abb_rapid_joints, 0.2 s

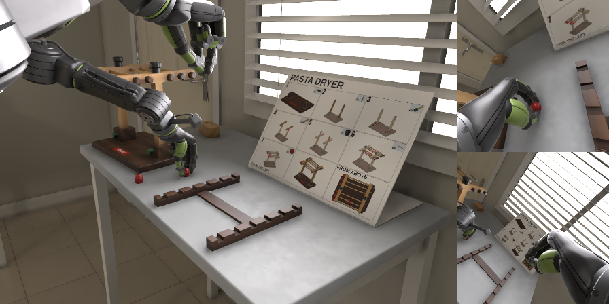R joints 110 71 -91 124 66 -52 45, 502 -221 332, 39 14 -91, 86 31 42, 0, tips 15 46 123, 23 51 126, 5 49 124, -10 43 56, -22 42 51. L joints 82 11 -106 61 51 -69 94, 642 99 18, 0 0 -100, -87 -49 0, 13, tips 15 -32 123, 24 -61 125, 6 -60 125, -10 -40 64, -21 -39 58. Torso joints 463. Base. Camera 177 -745 401, 55 77 -33, 81 -59 0
T_ROB_R: MoveAbsJ [110.3,70.9,-90.8,123.6,66.5,-52.1,44.7], vmax, fine, tool0;
T_ROB_R: g_MoveTo 0.0;
T_ROB_R: Set_thumb [14.9,46.1,122.8];
T_ROB_R: Set_index [23.2,51.1,125.7];
T_ROB_R: Set_middle [4.7,48.5,124.1];
T_ROB_R: Set_ring [-10.2,43.5,55.9];
T_ROB_R: Set_little [-21.8,42.0,51.2];
T_ROB_L: MoveAbsJ [81.6,11.4,-105.7,61.2,51.5,-68.9,94.2], vmax, fine, tool0;
T_ROB_L: g_MoveTo 13.4;
T_ROB_L: Set_thumb [15.3,-32.2,123.4];
T_ROB_L: Set_index [23.9,-61.1,125.1];
T_ROB_L: Set_middle [5.9,-60.1,124.6];
T_ROB_L: Set_ring [-9.7,-39.9,63.5];
T_ROB_L: Set_little [-21.4,-39.4,57.5];
Set_torso [463.4];
Set_base [0.0,0.0,0.0];

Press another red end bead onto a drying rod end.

T_ROB_R: MoveAbsJ [110.0,71.1,-91.0,123.4,66.1,-51.6,44.6], vmax, fine, tool0;
T_ROB_R: Set_thumb [17.3,61.0,116.1];
T_ROB_R: Set_index [21.3,40.8,121.3];
T_ROB_R: Set_middle [5.2,41.5,120.1];
T_ROB_R: Set_ring [-10.3,43.1,55.7];
T_ROB_R: Set_little [-21.4,42.0,51.4];
T_ROB_L: MoveAbsJ [83.0,11.8,-106.3,62.3,52.6,-69.4,94.4], vmax, fine, tool0;
T_ROB_L: g_MoveTo 0.0;
T_ROB_L: Set_thumb [16.3,-49.2,117.4];
T_ROB_L: Set_index [21.8,-52.1,122.1];
T_ROB_L: Set_middle [5.9,-51.1,120.6];
T_ROB_L: Set_ring [-9.7,-39.9,60.6];
T_ROB_L: Set_little [-20.4,-40.4,55.5];
Set_torso [464.8];
